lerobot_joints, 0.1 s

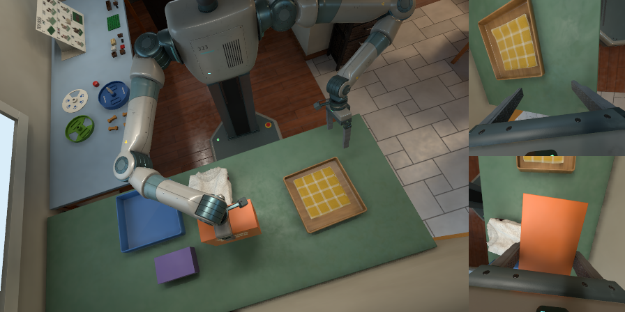R joints 78 25 -70 81 76 -102 -37, 696 -145 294, 0 0 -100, 100 0 0, 100. L joints 31 80 -66 138 36 -66 -18, 421 404 138, 37 3 -93, -92 -7 -38, 128. Torso joints 833. Base. Camera 865 -5 1244, -40 -5 -91, 23 96 -16
{"right_j1.pos": 77.6, "right_j2.pos": 24.7, "right_j3.pos": -70.5, "right_j4.pos": 81.2, "right_j5.pos": 76.2, "right_j6.pos": -102.2, "right_j7.pos": -36.8, "right_grip.pos": 78, "left_j1.pos": 30.7, "left_j2.pos": 80.4, "left_j3.pos": -65.8, "left_j4.pos": 137.6, "left_j5.pos": 35.7, "left_j6.pos": -65.6, "left_j7.pos": -18.0, "left_grip.pos": 100, "t1.pos": 833.4, "forward.pos": 0.0, "left.pos": 0.0, "turn_left.pos": 0.0}

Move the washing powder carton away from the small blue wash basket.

{"right_j1.pos": 77.6, "right_j2.pos": 20.7, "right_j3.pos": -71.2, "right_j4.pos": 79.7, "right_j5.pos": 75.5, "right_j6.pos": -101.7, "right_j7.pos": -34.4, "right_grip.pos": 70, "left_j1.pos": 30.6, "left_j2.pos": 80.6, "left_j3.pos": -65.8, "left_j4.pos": 137.7, "left_j5.pos": 35.5, "left_j6.pos": -65.4, "left_j7.pos": -17.9, "left_grip.pos": 100, "t1.pos": 833.9, "forward.pos": 0.0, "left.pos": 0.0, "turn_left.pos": 0.0}
